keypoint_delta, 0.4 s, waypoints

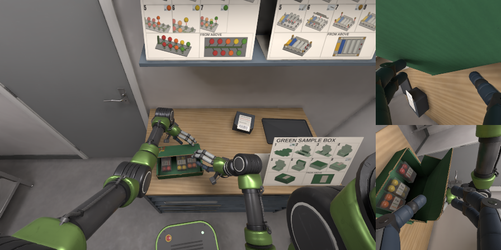R 43 704 303, -81 38 45, -28 -92 27, 40, tips 0 -29 145, 12 28 147, -12 28 147. L -7 841 464, 65 71 -28, -59 70 40, 102, tips 0 60 146, 12 -59 146, -12 -59 147. Base. Head -8 55. Camera 1829, 0 82 57, 100 0 0

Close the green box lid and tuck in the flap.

R467508509470477467494473495t500498500i500502500m500502500 L500500500498503502503497498t500500500i500501501m500500500 B500500500
